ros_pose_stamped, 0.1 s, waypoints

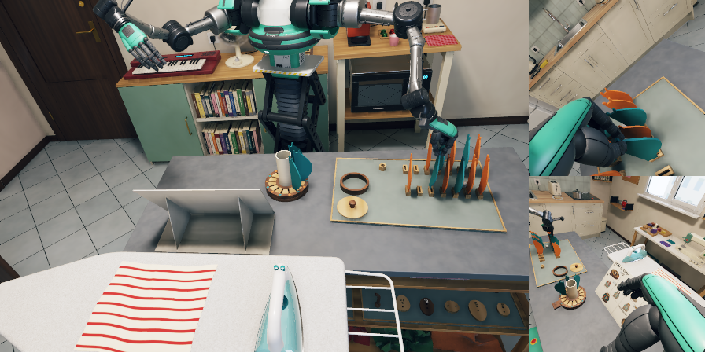R 534 -213 1338, -34 26 -90, 59 81 1, 96, tips 15 -12 123, 21 106 124, 4 106 125, -13 107 122, -28 104 102. L 315 706 978, 0 0 -100, 26 -97 0, 0, tips 15 -38 125, 16 -53 126, 7 -43 68, -10 -40 61, -21 -39 55. Base. Camera 1414 710 1764, -65 -42 -63, -45 88 -13
right_pose: {position: {x: 0.5336, y: -0.2125, z: 1.3384}, orientation: {x: -0.302, y: -0.928, z: -0.072, w: 0.207}}
right_gripper: {position: 0.0960}
right_thumb: {thumb_x: 0.0150, thumb_y: -0.0120, thumb_z: 0.1231}
right_index: {index_x: 0.0211, index_y: 0.1057, index_z: 0.1242}
right_middle: {middle_x: 0.0040, middle_y: 0.1062, middle_z: 0.1253}
right_ring: {ring_x: -0.0125, ring_y: 0.1067, ring_z: 0.1216}
right_little: {little_x: -0.0281, little_y: 0.1044, little_z: 0.1022}
left_pose: {position: {x: 0.3151, y: 0.7058, z: 0.9784}, orientation: {x: 0.991, y: 0.132, z: 0.000, w: 0.002}}
left_gripper: {position: 0.0000}
left_thumb: {thumb_x: 0.0148, thumb_y: -0.0384, thumb_z: 0.1246}
left_index: {index_x: 0.0163, index_y: -0.0530, index_z: 0.1260}
left_middle: {middle_x: 0.0066, middle_y: -0.0435, middle_z: 0.0679}
left_ring: {ring_x: -0.0101, ring_y: -0.0396, ring_z: 0.0608}
left_little: {little_x: -0.0213, little_y: -0.0393, little_z: 0.0551}
base: {forward: 0.0000, left: 0.0000, turn_left: 0.000}

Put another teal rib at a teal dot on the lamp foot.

right_pose: {position: {x: 0.5334, y: -0.2132, z: 1.3386}, orientation: {x: -0.308, y: -0.927, z: -0.072, w: 0.203}}
right_thumb: {thumb_x: 0.0149, thumb_y: -0.0119, thumb_z: 0.1231}
right_index: {index_x: 0.0211, index_y: 0.1056, index_z: 0.1242}
right_middle: {middle_x: 0.0039, middle_y: 0.1062, middle_z: 0.1253}
right_ring: {ring_x: -0.0126, ring_y: 0.1067, ring_z: 0.1216}
left_pose: {position: {x: 0.3157, y: 0.7051, z: 1.0536}, orientation: {x: 0.991, y: 0.137, z: -0.003, w: 0.000}}
left_gripper: {position: 0.0002}
left_thumb: {thumb_x: 0.0157, thumb_y: -0.0462, thumb_z: 0.1228}
left_index: {index_x: 0.0174, index_y: -0.0456, index_z: 0.1235}
left_middle: {middle_x: 0.0066, middle_y: -0.0445, middle_z: 0.0665}
left_ring: {ring_x: -0.0101, ring_y: -0.0408, ring_z: 0.0592}
left_little: {little_x: -0.0211, little_y: -0.0407, little_z: 0.0536}
base: {forward: 0.0002, left: -0.0004, turn_left: -0.001}
